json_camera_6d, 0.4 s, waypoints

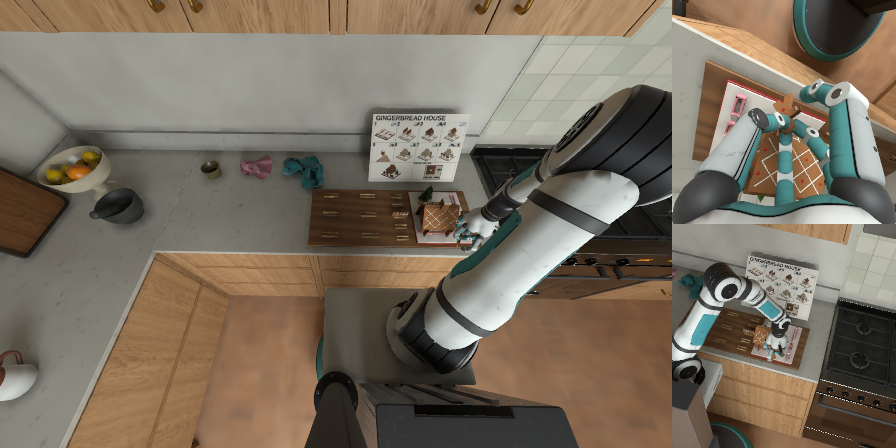R 467 48 823, -7 53 85, -89 -42 19, 6, tips 0 -2 142, 41 -13 147, 8 14 145, -7 14 146, -37 -12 147. Camera 851, 0 -51 -86
{"arm": {"position": [0.467, 0.048, 0.823], "rotation": [-0.460, 0.737, -0.496, -0.885, -0.425, 0.189], "gripper": 0.006, "thumb": [0.000, -0.002, 0.142], "index": [0.041, -0.013, 0.147], "middle": [0.008, 0.014, 0.145], "ring": [-0.007, 0.014, 0.146], "little": [-0.037, -0.012, 0.147]}}

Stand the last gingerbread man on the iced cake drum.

{"arm": {"position": [0.513, 0.014, 0.841], "rotation": [-0.189, 0.832, -0.521, -0.978, -0.207, 0.024], "gripper": 0.000, "thumb": [0.000, 0.015, 0.129], "index": [0.041, -0.013, 0.147], "middle": [0.003, 0.001, 0.138], "ring": [-0.002, 0.000, 0.138], "little": [-0.037, -0.012, 0.147]}}
